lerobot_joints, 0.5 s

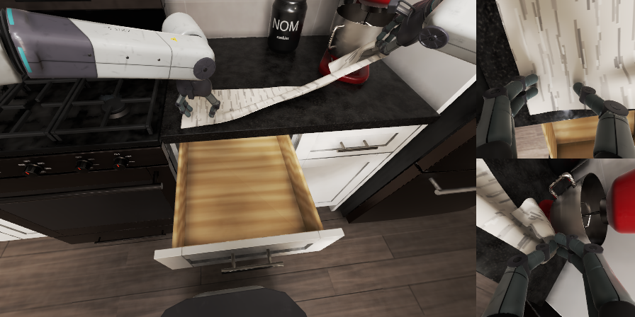R joints 138 74 -121 107 65 -57 72, 719 -491 1111, 74 -13 -66, 55 -46 70, 0, tips 0 -6 146, 12 6 147, -12 8 146. L joints 122 16 -117 88 102 -67 143, 680 40 932, 18 -1 -98, -25 -97 -4, 55, tips 0 36 145, 12 -35 147, -12 -36 147. Torso joints 194. Camera 181 -12 1353, 59 -9 -81, -12 -99 2
{"right_j1.pos": 138.3, "right_j2.pos": 73.5, "right_j3.pos": -121.3, "right_j4.pos": 107.0, "right_j5.pos": 64.8, "right_j6.pos": -56.9, "right_j7.pos": 72.4, "right_grip.pos": 0, "right_thumb_x.pos": 0.0, "right_thumb_y.pos": -6.2, "right_thumb_z.pos": 145.6, "right_index_x.pos": 11.5, "right_index_y.pos": 5.9, "right_index_z.pos": 146.6, "right_middle_x.pos": -11.5, "right_middle_y.pos": 7.8, "right_middle_z.pos": 145.8, "left_j1.pos": 122.5, "left_j2.pos": 16.0, "left_j3.pos": -116.8, "left_j4.pos": 88.2, "left_j5.pos": 102.3, "left_j6.pos": -66.6, "left_j7.pos": 142.7, "left_grip.pos": 43, "left_thumb_x.pos": 0.0, "left_thumb_y.pos": 36.3, "left_thumb_z.pos": 145.4, "left_index_x.pos": 11.5, "left_index_y.pos": -34.9, "left_index_z.pos": 146.7, "left_middle_x.pos": -11.5, "left_middle_y.pos": -35.8, "left_middle_z.pos": 146.7, "t1.pos": 194.3}

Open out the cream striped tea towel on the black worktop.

{"right_j1.pos": 134.6, "right_j2.pos": 77.9, "right_j3.pos": -121.3, "right_j4.pos": 107.3, "right_j5.pos": 69.8, "right_j6.pos": -60.1, "right_j7.pos": 79.8, "right_grip.pos": 0, "right_thumb_x.pos": 0.0, "right_thumb_y.pos": 24.5, "right_thumb_z.pos": 125.1, "right_index_x.pos": 11.5, "right_index_y.pos": -18.5, "right_index_z.pos": 132.5, "right_middle_x.pos": -11.5, "right_middle_y.pos": -15.1, "right_middle_z.pos": 133.5, "left_j1.pos": 122.4, "left_j2.pos": 15.8, "left_j3.pos": -117.1, "left_j4.pos": 88.2, "left_j5.pos": 102.2, "left_j6.pos": -66.7, "left_j7.pos": 142.8, "left_grip.pos": 45, "left_thumb_x.pos": 0.0, "left_thumb_y.pos": 37.8, "left_thumb_z.pos": 145.9, "left_index_x.pos": 11.5, "left_index_y.pos": -35.0, "left_index_z.pos": 146.9, "left_middle_x.pos": -11.5, "left_middle_y.pos": -34.8, "left_middle_z.pos": 146.7, "t1.pos": 194.0}
